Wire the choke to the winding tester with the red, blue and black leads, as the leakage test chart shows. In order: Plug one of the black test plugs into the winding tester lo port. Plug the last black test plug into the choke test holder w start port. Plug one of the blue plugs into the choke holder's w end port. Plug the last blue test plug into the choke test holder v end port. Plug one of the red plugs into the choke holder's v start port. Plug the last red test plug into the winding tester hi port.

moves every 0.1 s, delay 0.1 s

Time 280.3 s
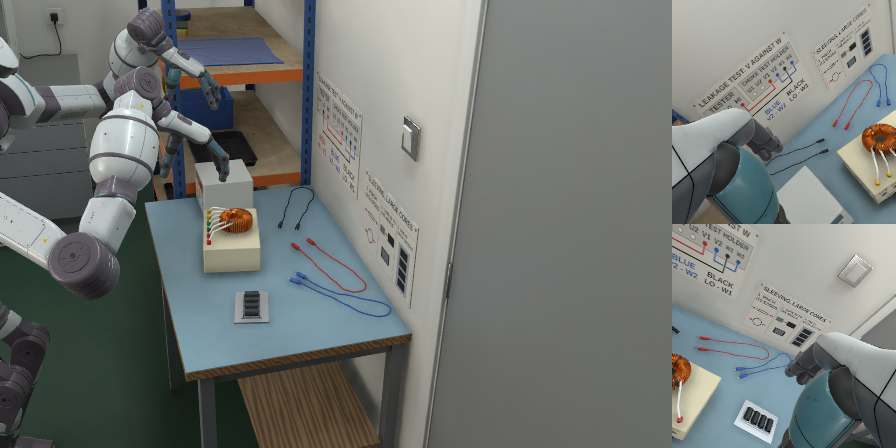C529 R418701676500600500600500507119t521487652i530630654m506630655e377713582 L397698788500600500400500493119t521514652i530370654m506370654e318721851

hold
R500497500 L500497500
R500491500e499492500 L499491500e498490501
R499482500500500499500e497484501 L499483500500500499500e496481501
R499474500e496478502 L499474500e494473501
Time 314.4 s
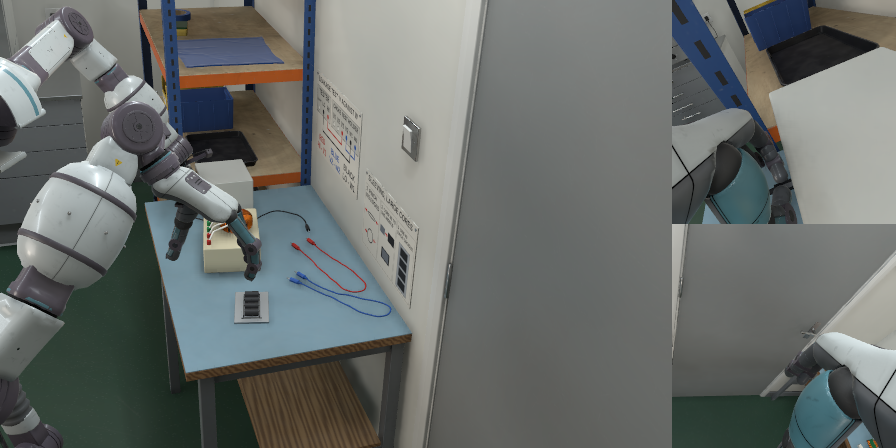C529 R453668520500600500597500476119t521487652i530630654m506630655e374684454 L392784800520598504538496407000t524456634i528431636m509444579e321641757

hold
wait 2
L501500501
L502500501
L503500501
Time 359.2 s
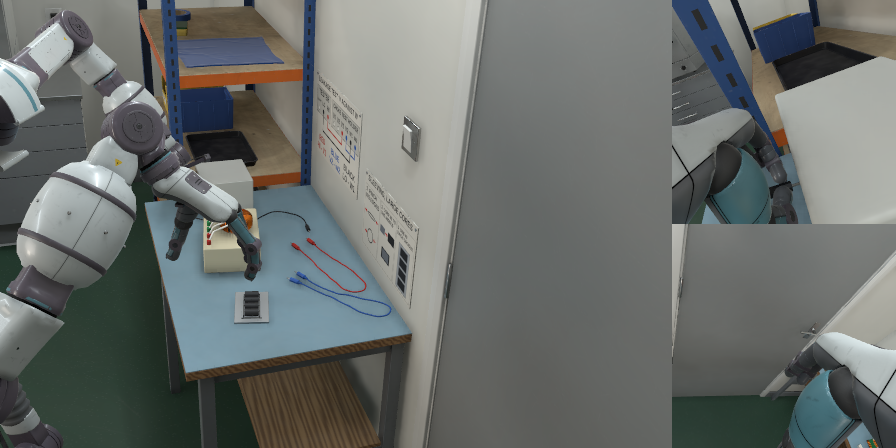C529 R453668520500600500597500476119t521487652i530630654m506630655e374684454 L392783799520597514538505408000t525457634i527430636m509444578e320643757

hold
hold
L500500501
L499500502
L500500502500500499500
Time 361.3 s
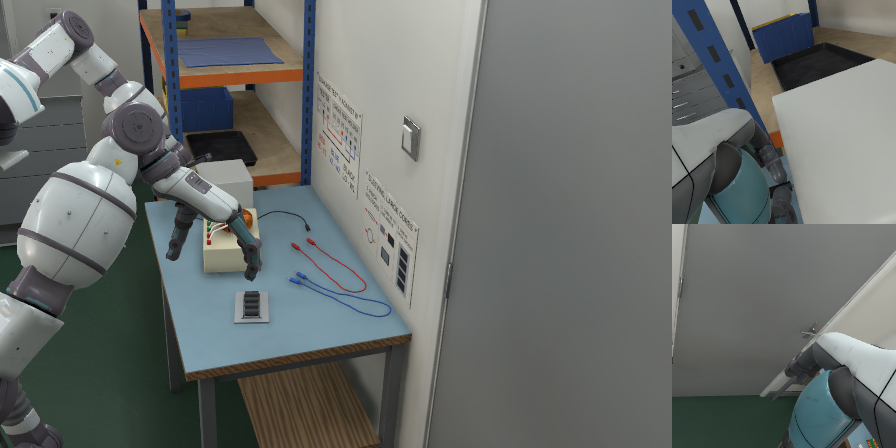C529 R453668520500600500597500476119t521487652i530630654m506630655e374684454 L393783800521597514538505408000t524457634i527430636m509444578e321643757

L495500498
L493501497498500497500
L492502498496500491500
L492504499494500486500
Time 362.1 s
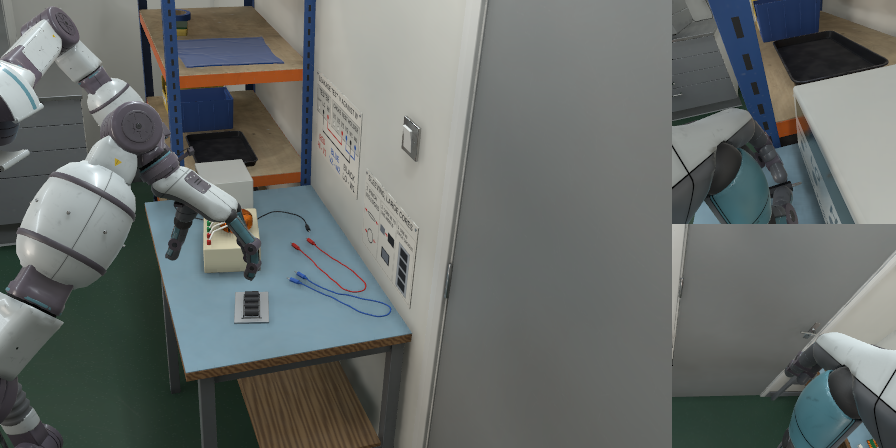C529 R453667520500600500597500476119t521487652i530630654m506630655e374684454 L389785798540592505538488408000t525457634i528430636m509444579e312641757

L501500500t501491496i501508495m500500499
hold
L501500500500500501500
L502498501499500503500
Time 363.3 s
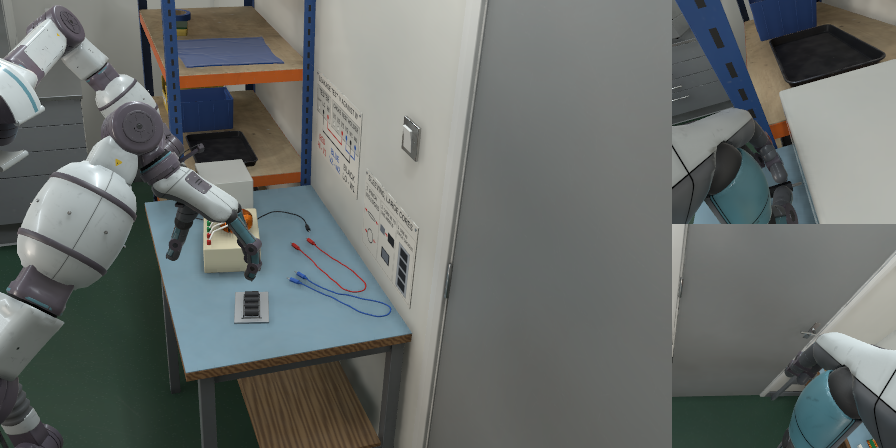C529 R453668520500600500597500476119t521487652i530630654m506630655e374684454 L392783799532595502539488409000t525457634i528430636m509444578e315640757

L503500501
L502500501
L502499501i501509495m500500501
L503500501t502489495i502511494
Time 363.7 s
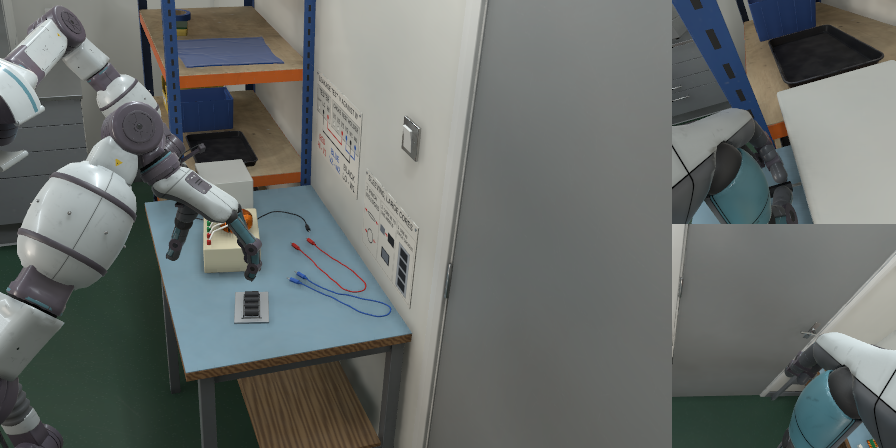C529 R453668520500600500597500476119t521487652i530630654m506630655e374684454 L393783800532595502539488409000t525457634i528430636m509444578e316641757

L504500502t502487494i502512493
L500500500t502485492i503514492
Lt503484492i503515491
L500501500
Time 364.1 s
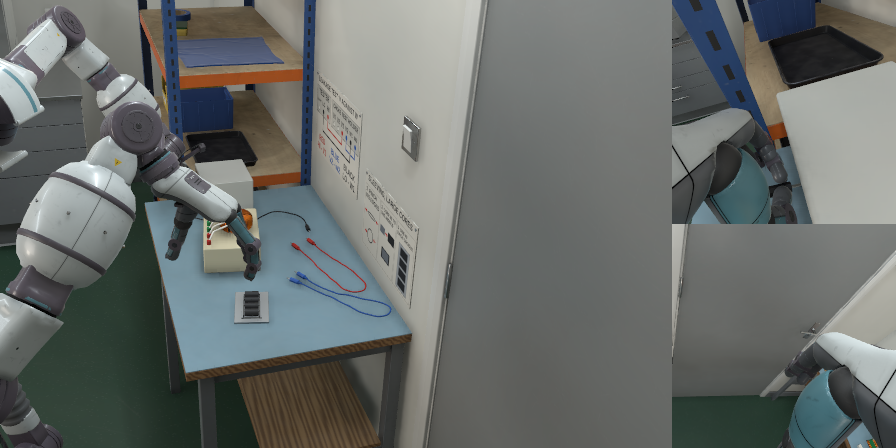C529 R453667520500600500597500476119t521487652i530630654m506630655e374684454 L393783800532595502539488409000t525456634i529430636m509444579e316640757

Lt502485492
hold
hold
L495500498501501500500t503484492
L489501496t503483491i501516490
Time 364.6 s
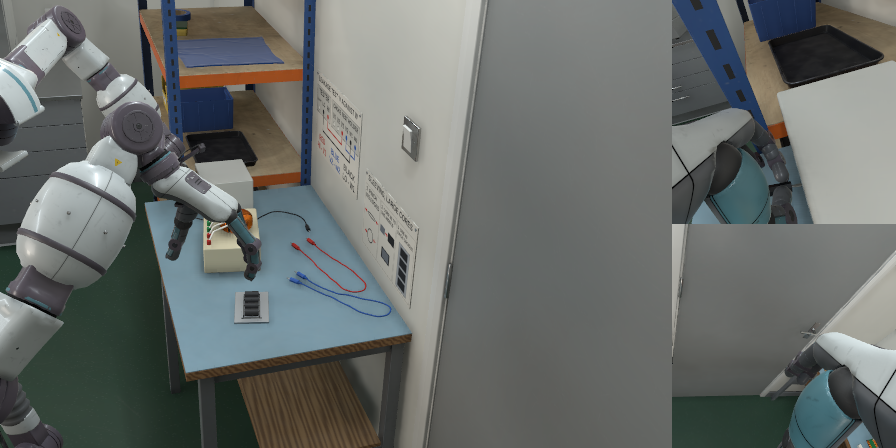C529 R453668520500600500597500476119t521487652i530630654m506630655e374684454 L393783800532595502539488409000t524456634i530430636m509444579e316640757

L481505493502502499500t503485492i501515491
L477510491503503499500t503489495i501511494m500500499
L478515492504503499500t503492496i502508495
L483519494503502499500t502491496
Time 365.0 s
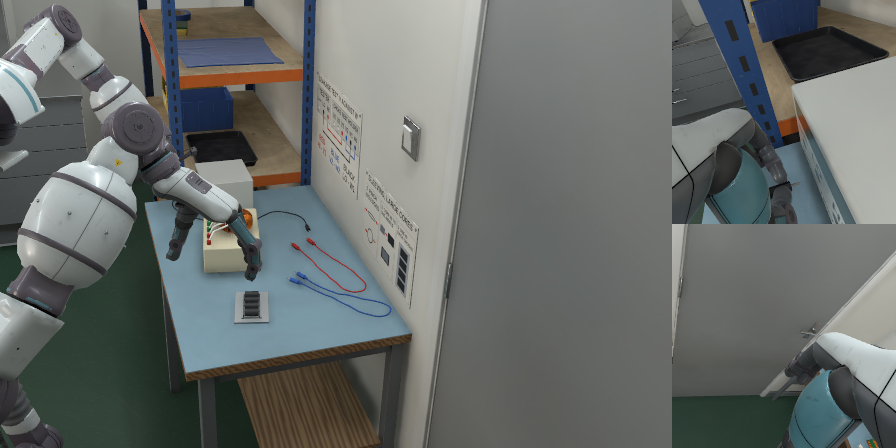C529 R453668520500600500597500476119t521487652i530630654m506630655e374684454 L386785797533594504537491407000t525457635i527430636m509444579e313639757

L490519497502501499500t501491495i501509494
L496515499i501508495
L500511500
L499508500t501492496m500500501
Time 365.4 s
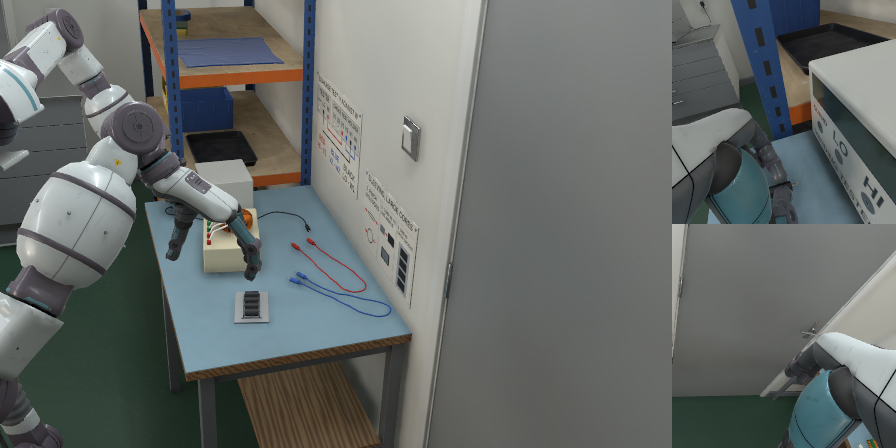C529 R453668520500600500597500476119t521487652i530630654m506630655e374684454 L382792796535594506535493406000t525457634i527430636m509444578e315642757

L499505500
Lt501490496i502510495
Lt501489495i502511494
Lt501488495i502513493
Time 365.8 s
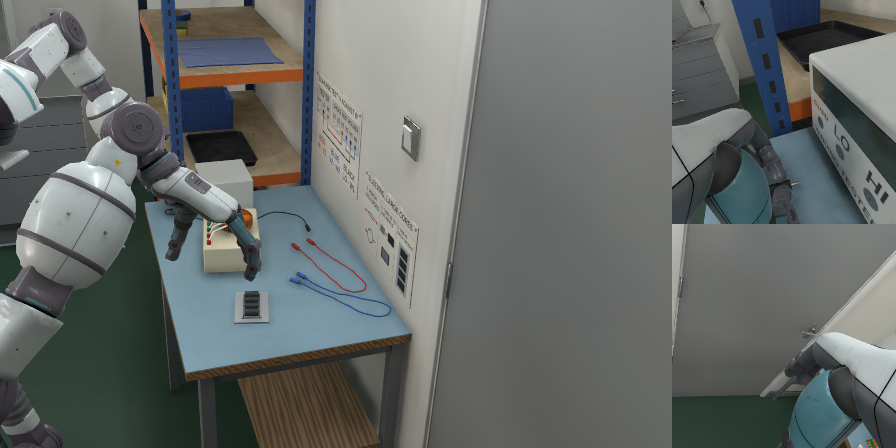C529 R453668520500600500597500476119t521487652i530630654m506630655e374684454 L381793796535594506535493407000t525456634i527430636m509444579e316643757

Lt501486494i503514492
L500501500t501485493i503515491
hold
hold
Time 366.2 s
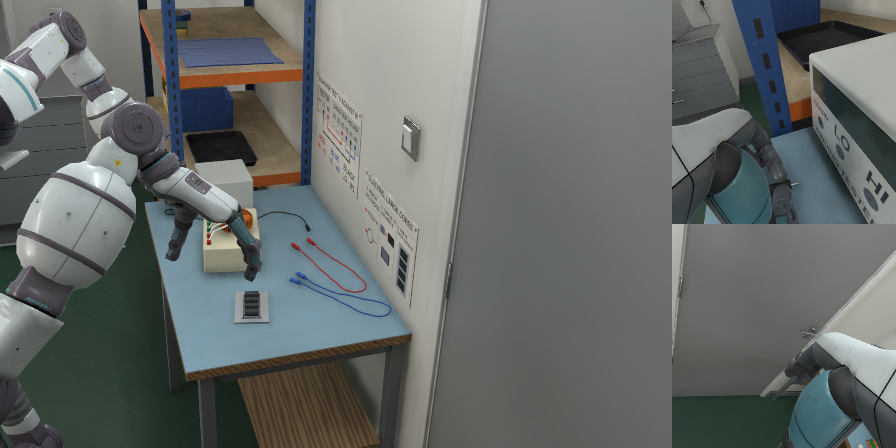C529 R453668520500600500597500476119t521487652i530630654m506630655e374684454 L381794796535594506535493407000t525456634i529430636m509444579e316643757

hold
hold
Lt501490495i499512493
Lt500497499i499503499
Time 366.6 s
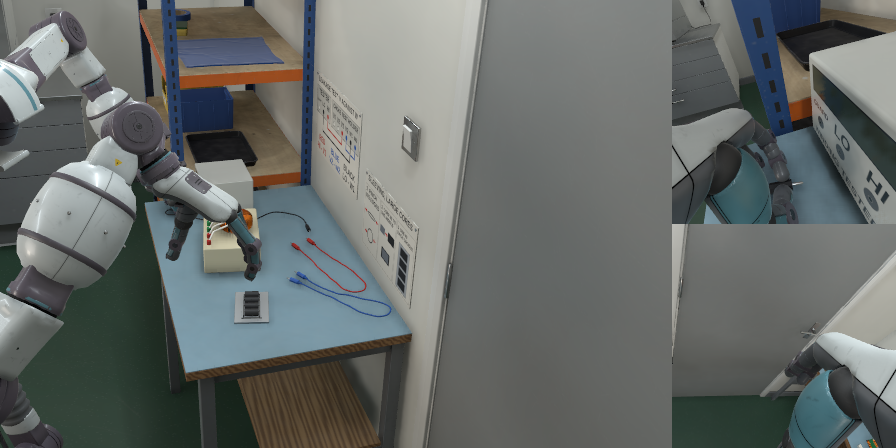C529 R453668520500600500597500476119t521487652i530630654m506630655e374684454 L381794796534594506535493407000t526456634i531430636m509444579e316643757

Lt500501500i501500500
Li501499500
Lt500502500
Li501498500
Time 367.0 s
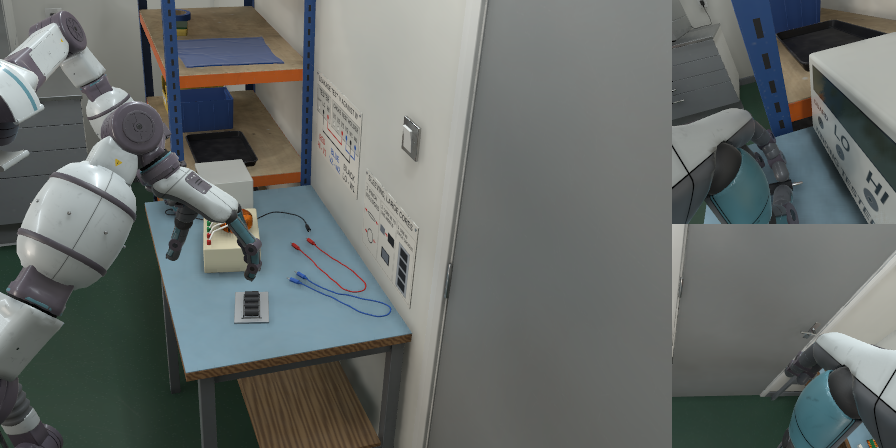C529 R453668520500600500597500476119t521487652i530630654m506630655e374684454 L381794796534594506535493407000t526456634i530429636m509444579e316643757

Lt500504500i501496500
Lt500508500i500491499m500501505
Lt499508499i497491499m500502509
Lt499504500i497495500m500502509
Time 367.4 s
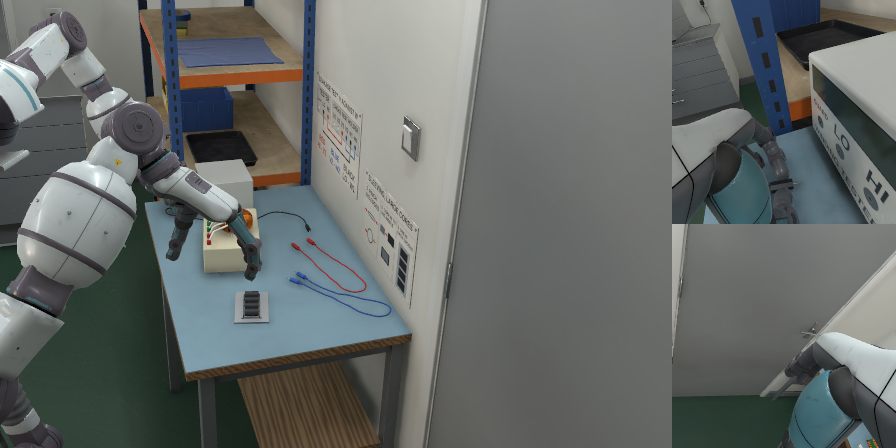C529 R453668520500600500597500476119t521487652i530630654m506630655e374684454 L381794796534594506535493407006t525461634i531424636m509445580e317643757

Lt499500500i497499500m500500507
Li498500500m500499505
hold
Lm500500502
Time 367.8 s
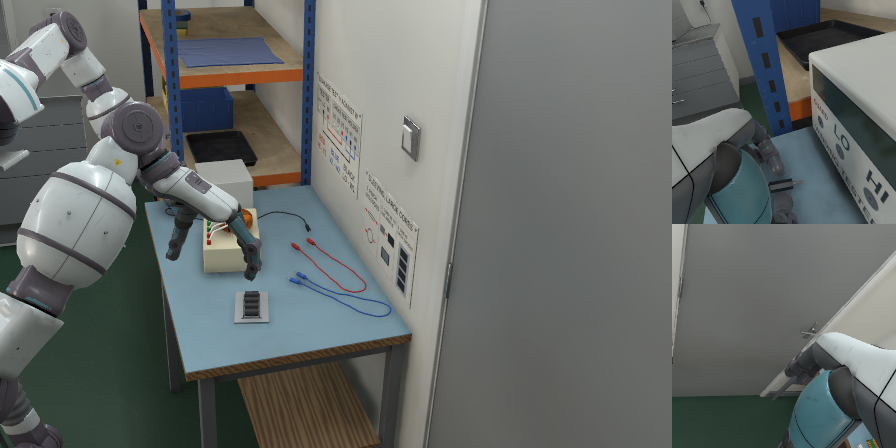C529 R453668520500600500597500476119t521487652i530630654m506630655e374684454 L381794796534594506535493407012t524465634i527419636m509446591e317643757

L500499500
L500496500
L500493500
L500488500
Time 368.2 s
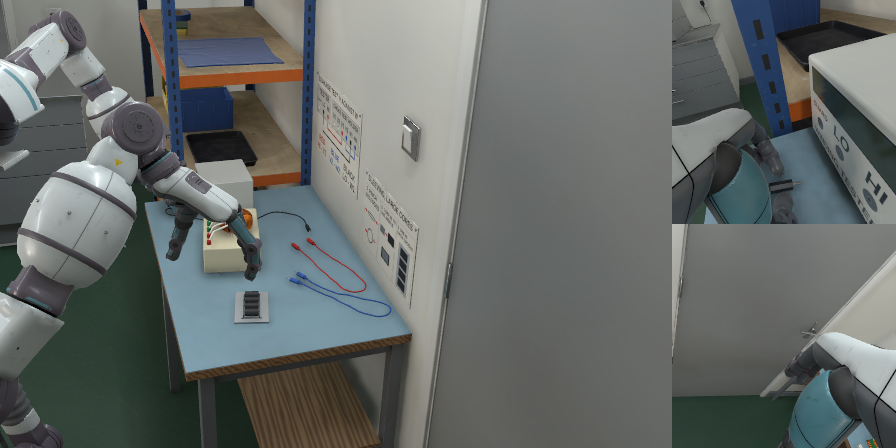C529 R453668520500600500597500476119t521487652i530630654m506630655e374684454 L381793796534594506535493407011t524464633i526419636m509446592e316643757

L497485498
L484485494
L472486489e470487495
L465484487e455490492
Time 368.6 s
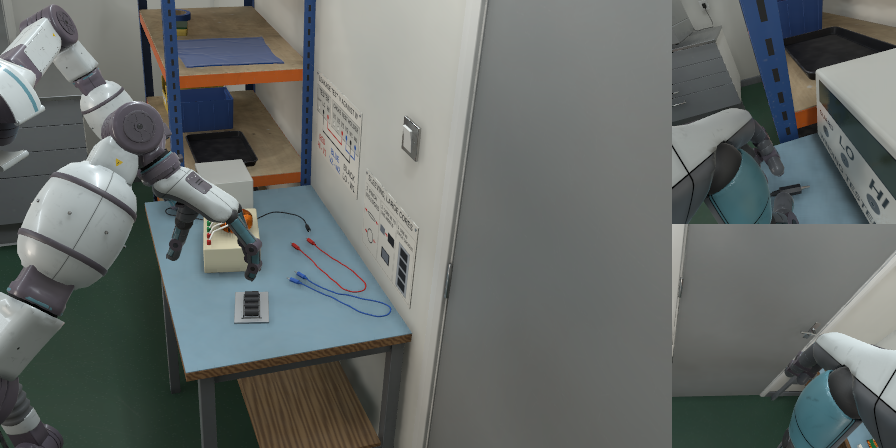C529 R453668520500600500597500476119t521487652i530630654m506630655e374684454 L378787795534594506535493407011t524464633i526419636m509446593e311639757

L468484487e448496490
L480490492e464500493
hold
hold
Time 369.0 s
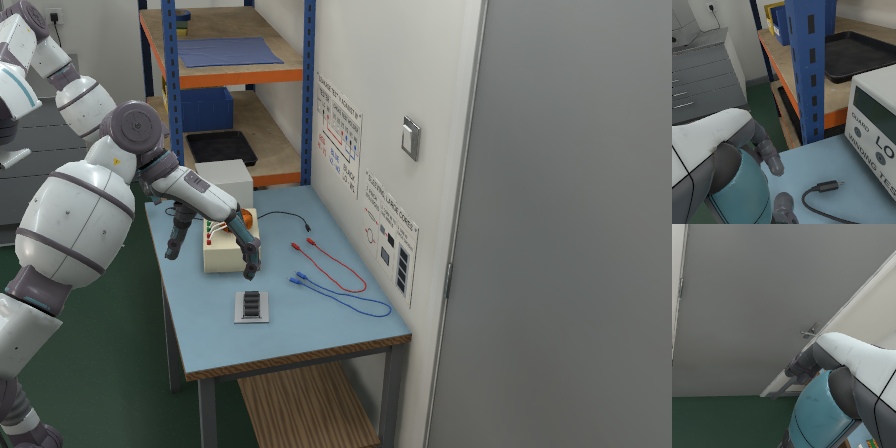C529 R453667520500600500597500476119t521486652i530630654m506630655e374684454 L367782791535594506535493407011t524464633i526419636m509446593e293637754

hold
L501500500
hold
L498499500
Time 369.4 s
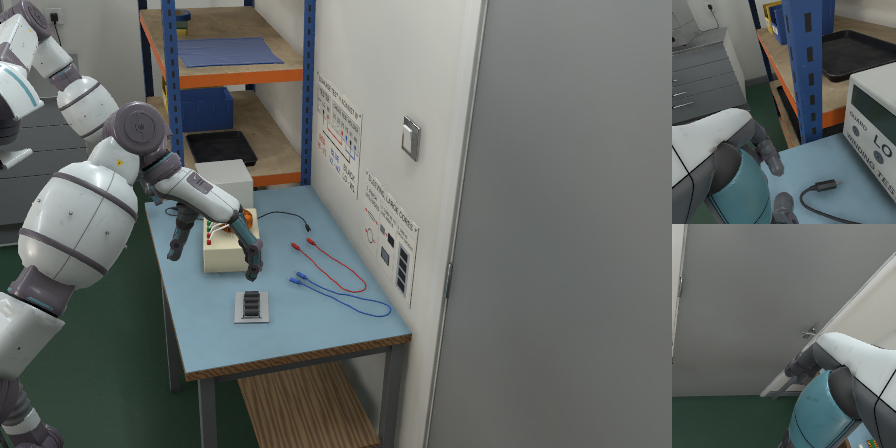C529 R454668520500600500597500476119t521487652i530630654m506630655e374684454 L367782791534594506535493407011t524464633i526419636m509446593e293637754

L498499500
hold
hold
hold
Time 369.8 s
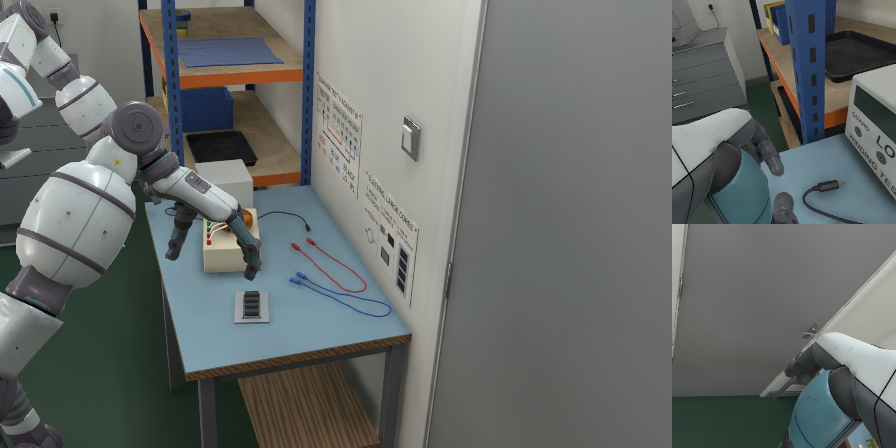C529 R453668520500600500597500476119t521487652i530630654m506630655e374684454 L367782791534594506535493407011t524464633i526419636m509446593e293637754

hold
L500500500
L505502503e497508500
L511505506500501500500e496515500
L519509511500503500500e505516503
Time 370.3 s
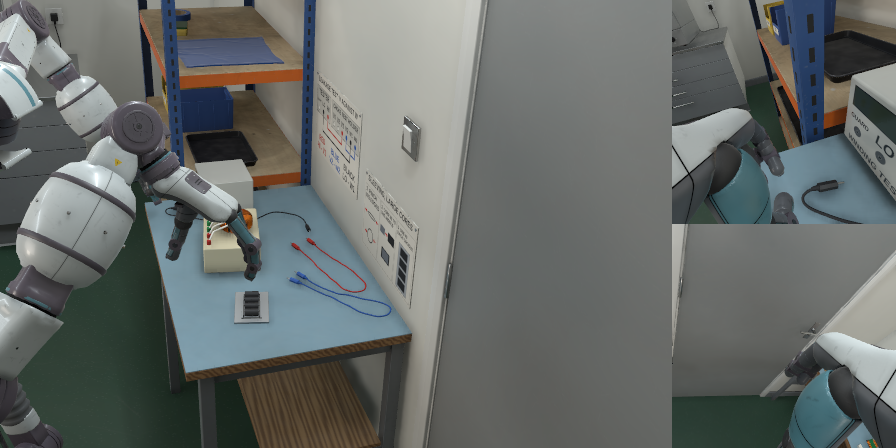C529 R453668520500600500597500476119t521487652i530630654m506630655e374684454 L367782791534594506535493407011t524464633i526419636m509446593e293638754

L524512513500504500500
L526517514500504500500
L521522512500504500500
L513521507
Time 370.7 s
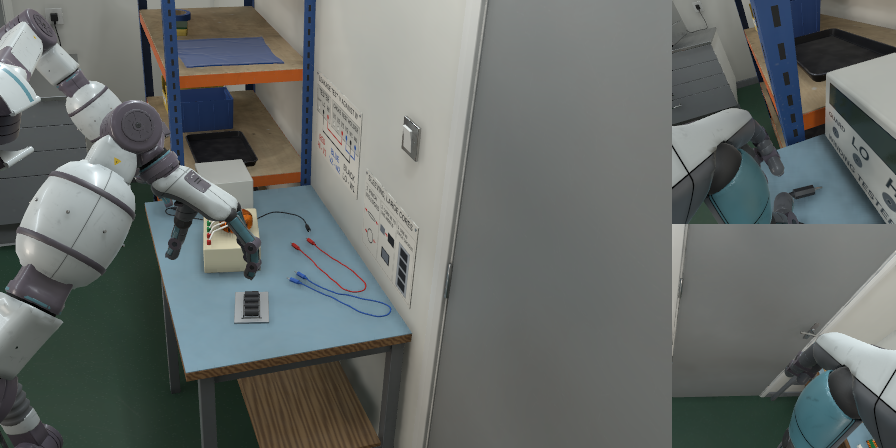C529 R453667520500600500597500476119t521487652i530630654m506630655e374684454 L376787796535594504530493405011t524464633i526419636m509446593e298644756

L506516503
L500511500
L498508500
Li499500500
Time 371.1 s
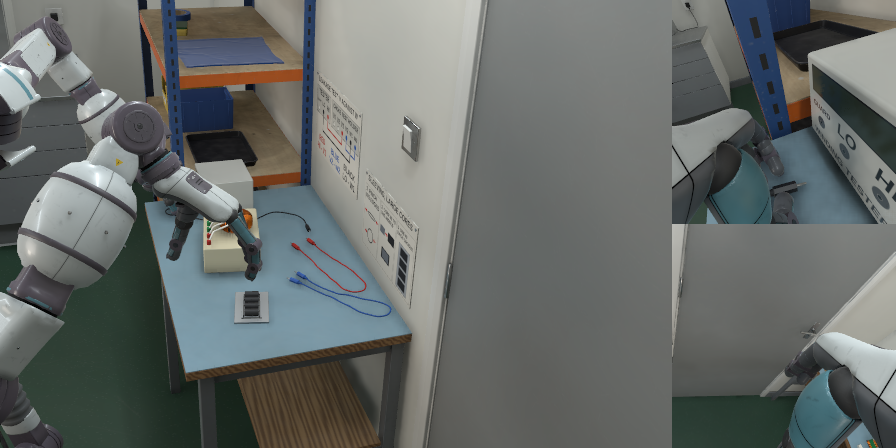C529 R453668520500600500597500476119t521487652i530630654m506630655e374684454 L380794798535594504528493404011t524464633i527419635m509446593e306648757

hold
L500504499
Li499499502
hold
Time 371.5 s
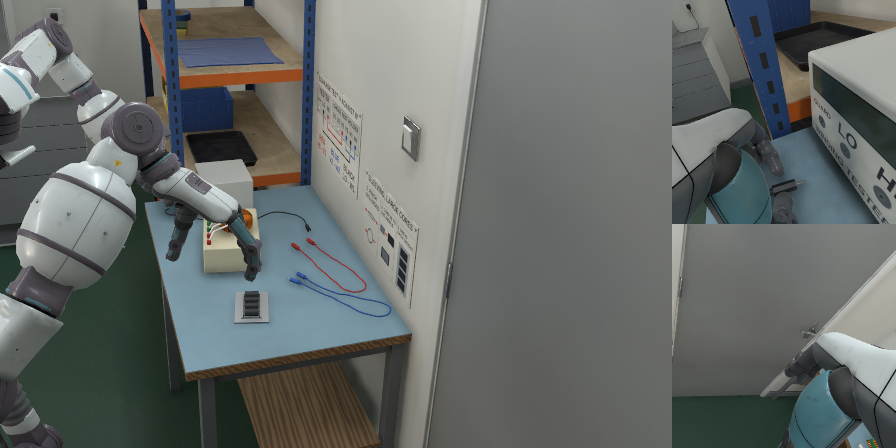C529 R453668520500600500597500476119t521487652i530630654m506630655e374684454 L380794798535594504528494404011t524464633i526420634m509446593e306648757

Lt500497500i500502502
Lt500496500i500504501
Lt500496500
Lt500497500i500504501
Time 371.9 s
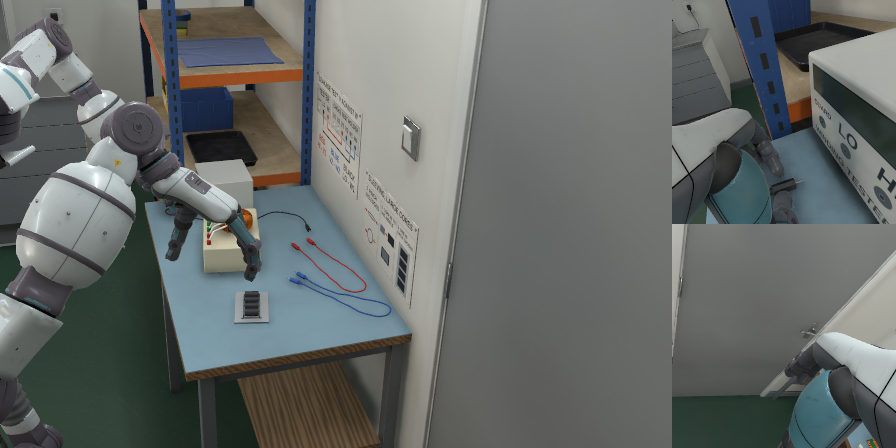C529 R453668520500600500597500476119t521487652i530630654m506630655e374684454 L380794798535594505528494404008t524462633i527421635m509446593e306648757

L500504498t500497500i500504501
Li500504501
Lt499497500i500504501
Lt499497500i500504501
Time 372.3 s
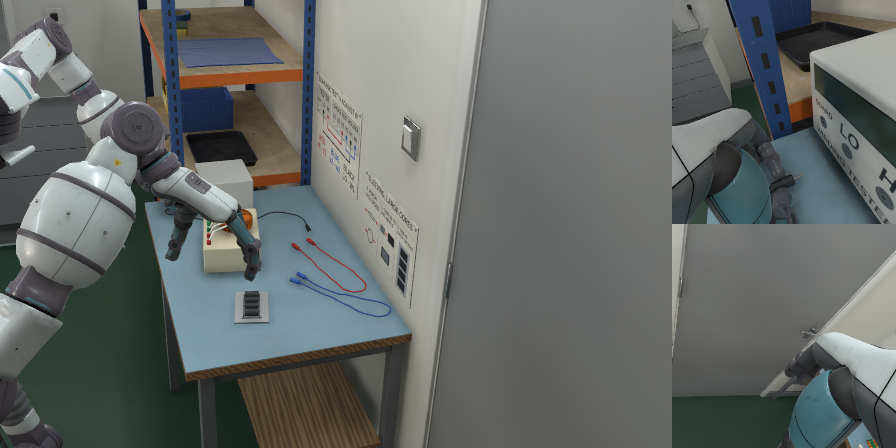C529 R453668520500600500597500476119t521487652i530630654m506630655e374684454 L379794798535594504529494404003t525459634i527425635m509446593e306648757

Lt500501499i500499500
Lt501496498i501504498m500500499
Lt501490495i502509495m500500496
Lt501486493i502513494
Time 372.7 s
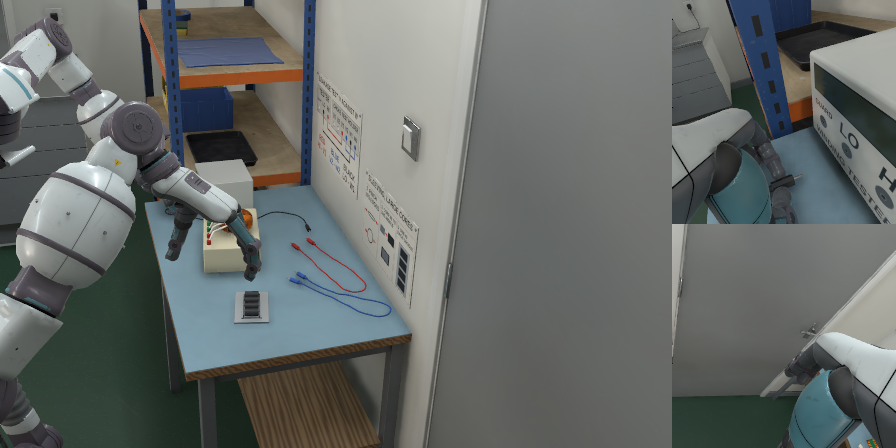C529 R453668520500600500597500476119t521487652i530630654m506630655e374684454 L379795798535594504529494404001t525458633i527427634m509446592e306648757

Li502512495m500500496
Li502512495m500500496
Lt502488495m500500496
Lm500500496
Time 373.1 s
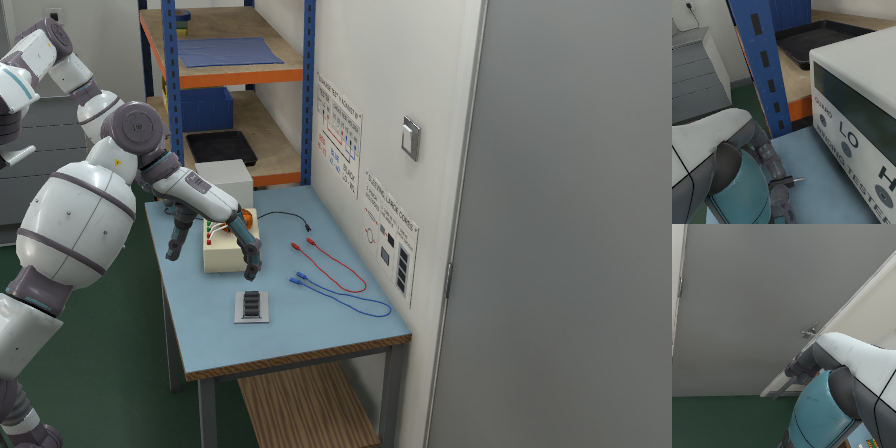C529 R453668520500600500597500476119t521487652i530630654m506630655e374684454 L380795798535594504529494404000t524455631i528429633m509446587e306649757

L500499499t502487495i502512495m500500496
L501494499
L503488499500499499500t503487494m500500496
L506481499500496498500t503491496i502509496m500499497
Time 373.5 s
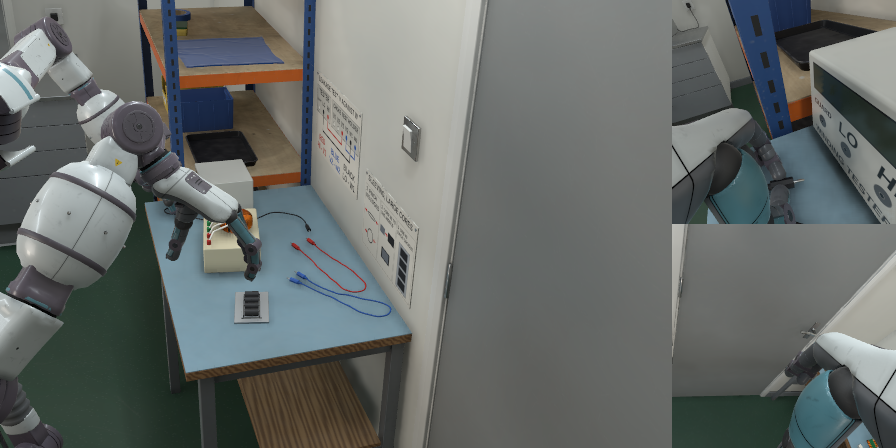C529 R453668520500600500597500476119t521487652i530630654m506630655e374684454 L380794797535594504528493404000t523455632i527429634m509446582e306648757

L510480499500494498500t502495498i501505498m500499497
L517483500500493497500
L519489502500494498500t502493497i501507497
L518495503t502495497i501506497
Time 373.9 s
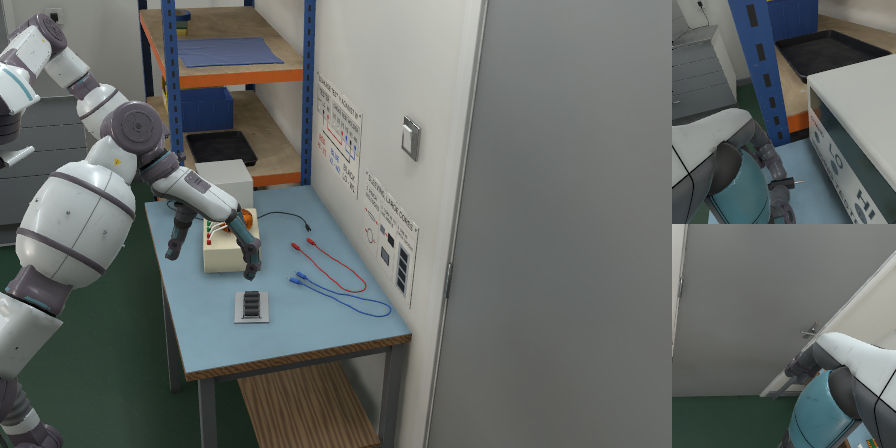C529 R453667520500600500597500476119t521486652i530630654m506630655e374684454 L384787797537593506535492407000t523456633i527429635m509445578e303646757

L512499503
hold
Lt502494498
hold
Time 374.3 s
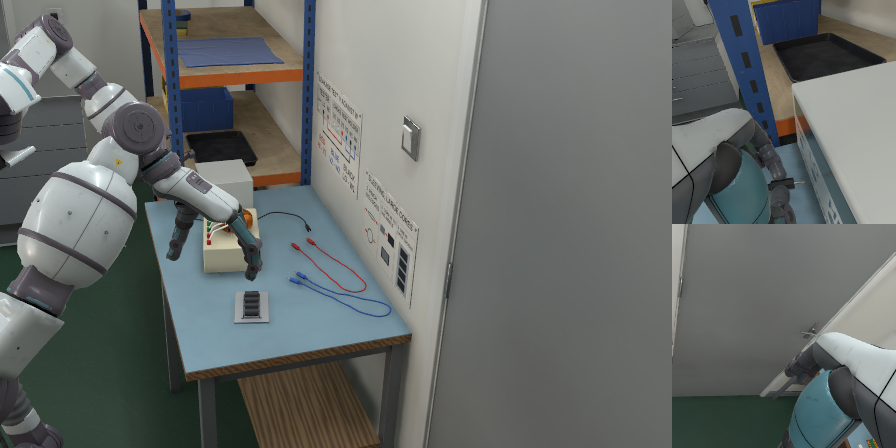C529 R453668520500600500597500476119t521487652i530630654m506630655e374684454 L389785798538592507538492408000t523456632i527429635m509445578e306647757

hold
hold
hold
L501501501
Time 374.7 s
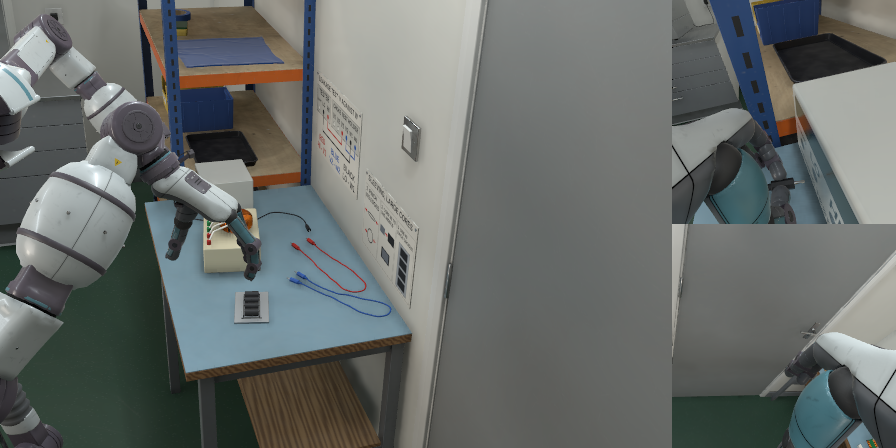C529 R453668520500600500597500476119t521487652i530630654m506630655e374684454 L389785798538592507538492408000t523456633i527429635m509445578e306647757

L502501501
hold
hold
hold
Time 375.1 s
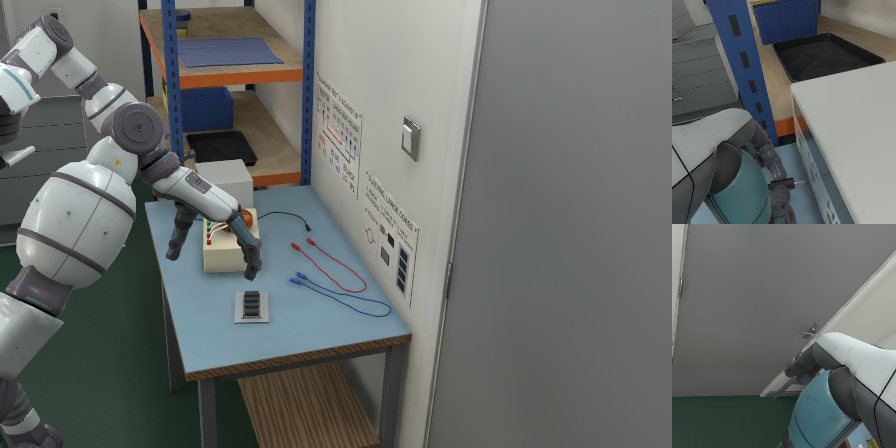C529 R453668520500600500597500476119t521487652i530630654m506630655e374684454 L390786798538592507537492408000t523456633i527429635m509445578e307647757

hold
hold
hold
hold
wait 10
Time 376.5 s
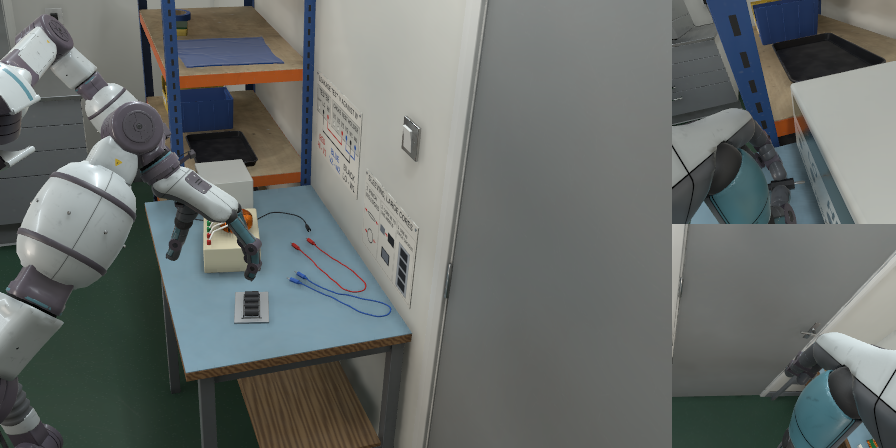C529 R453668520500600500597500476119t521487652i530630654m506630655e374684454 L389786798538592507537492408000t523456632i527429635m509445578e307647757

hold
hold
hold
hold
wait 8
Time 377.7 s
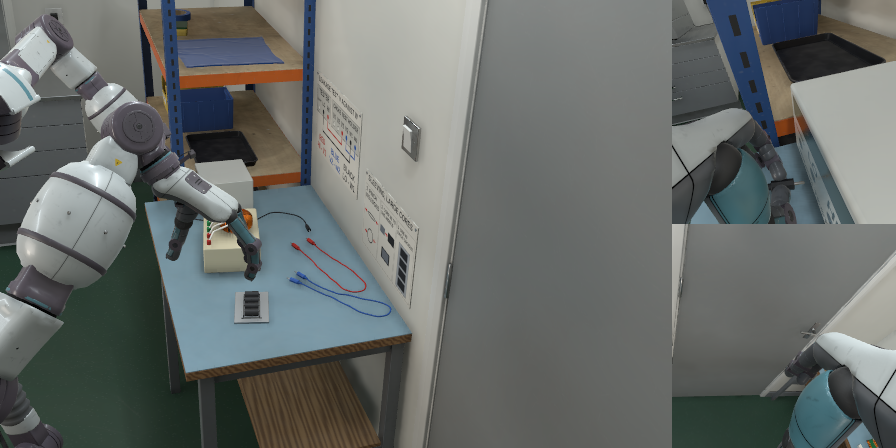C529 R453668520500600500597500476119t521487652i530630654m506630655e374684454 L389786798538592507537492408000t524456633i527429635m509445578e307647757

hold
hold
hold
hold
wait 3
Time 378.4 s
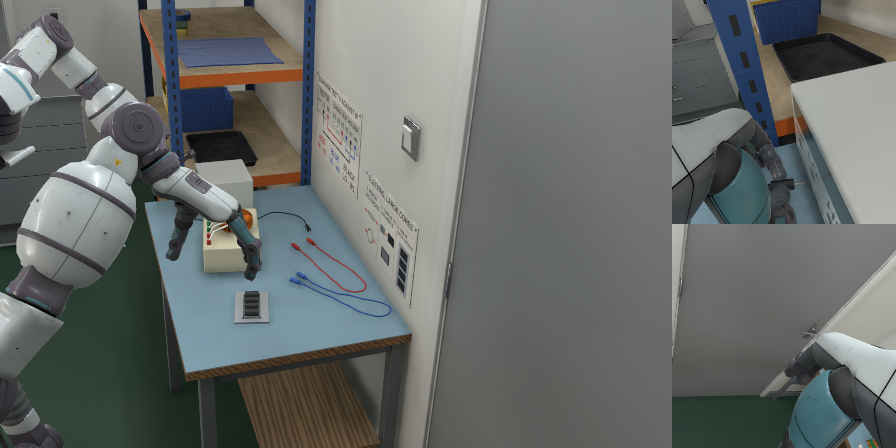C529 R453668520500600500597500476119t521487652i530630654m506630655e374684454 L389786798538592507537492408000t524456633i527429635m509445578e307647757

hold
hold
hold
hold
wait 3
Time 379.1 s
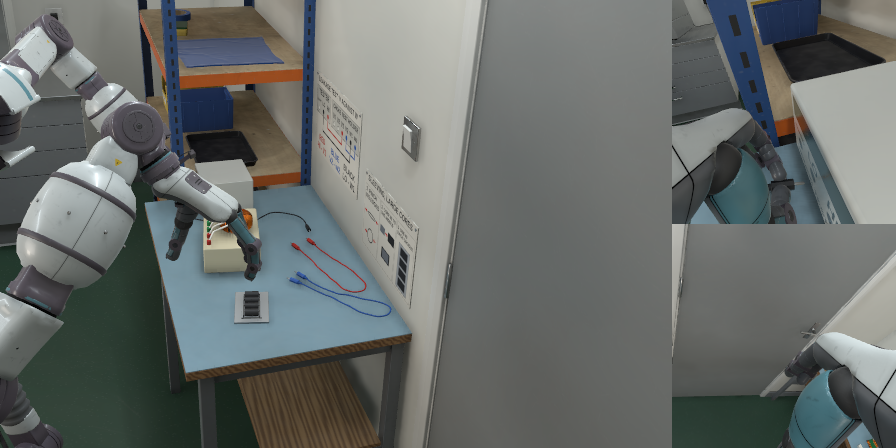C529 R453668520500600500597500476119t521487652i530630654m506630655e374684454 L389786798538592507537492408000t524456633i527429635m509445578e307647757

hold
hold
L500499501499497498500t500494498i501506497
L500498501498495495500
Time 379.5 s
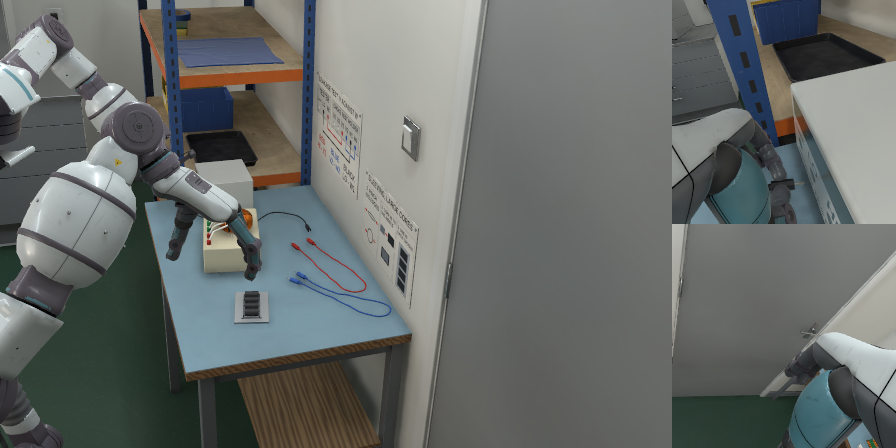C529 R453668520500600500597500476119t521487652i530630654m506630655e374684454 L389786798538592507538492408000t524456633i527429635m509445578e307647757

L501497501497494495500
L502497502498495496500
hold
L502499501
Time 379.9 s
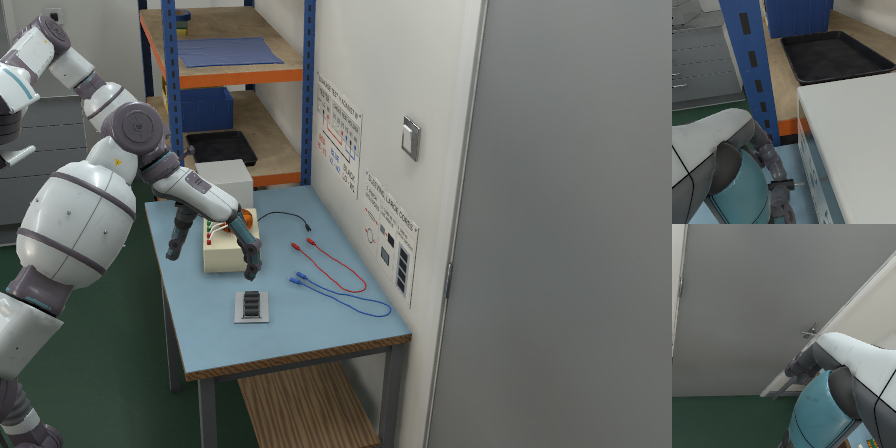C529 R453667520500600500597500476119t521487652i530630654m506630655e374684454 L390784799543590507544486411000t523456633i527429635m509445578e305647757

hold
hold
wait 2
L501500501
L502499501
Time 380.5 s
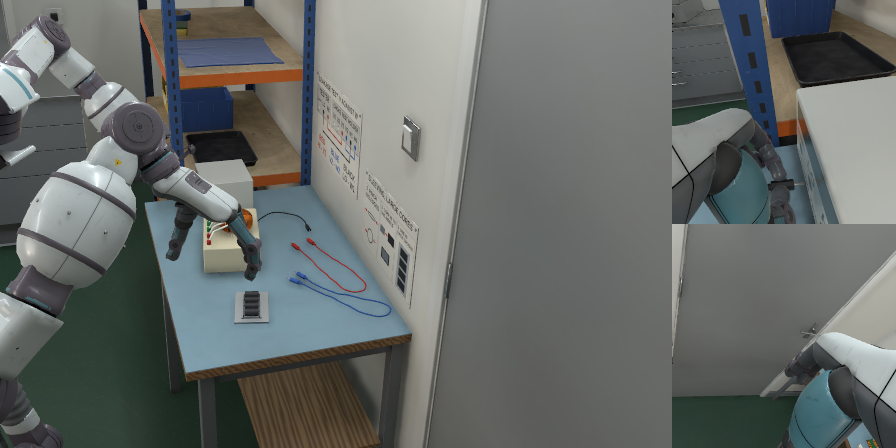C529 R453668520500600500597500476119t521487652i530630654m506630655e374684454 L391784799543590507544486411000t523456633i527429635m509445578e305647757

L503499501
L503500501
L503500501
L503500501
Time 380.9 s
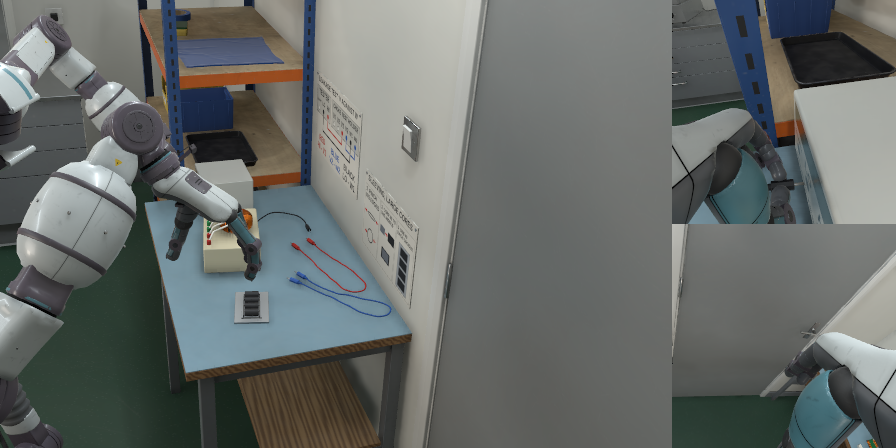C529 R453668520500600500597500476119t521487652i530630654m506630655e374684454 L392784799543590507544486411000t523456633i527429635m509445578e306647757

hold
L502500501
L503500502
L504500502
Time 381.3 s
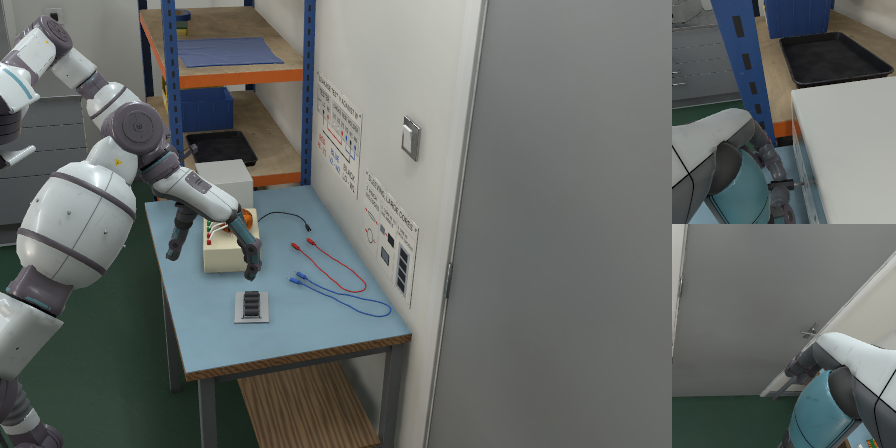C529 R453668520500600500597500476119t521487652i530630654m506630655e374684454 L392784800543590507544486411000t523456633i527429635m509445578e306648757

L504501502
L504501502t502492496i501508496
L500500500t503490495i502510495m500500501
L499500499
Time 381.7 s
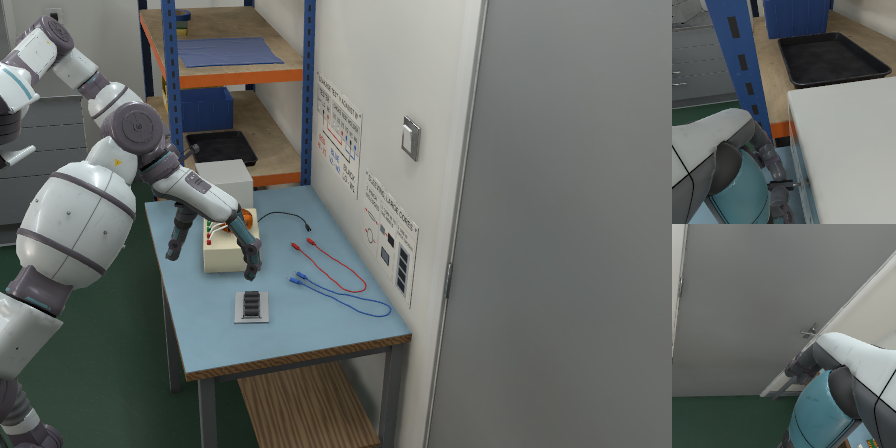C529 R453668520500600500597500476119t521487652i530630654m506630655e374684454 L393784800543590507544486411000t522456633i527429635m509445578e307648757

hold
hold
hold
hold
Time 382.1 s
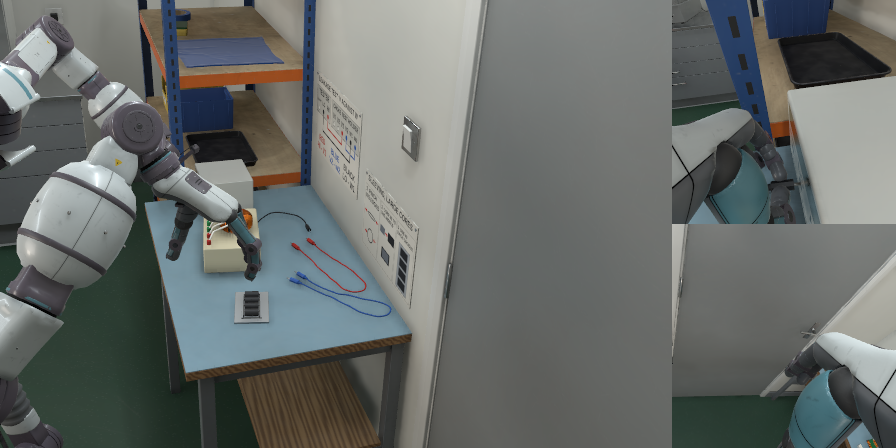C529 R453668520500600500597500476119t521487652i530630654m506630655e374684454 L393784800543590507544486411000t523456633i528430635m509445579e307648757

L501500501500501500500t502491496i501508496
L505500502500502500500t502490496
L508500504500504499500t502489495i501510495
L510500504500504499500t503486493i502512493
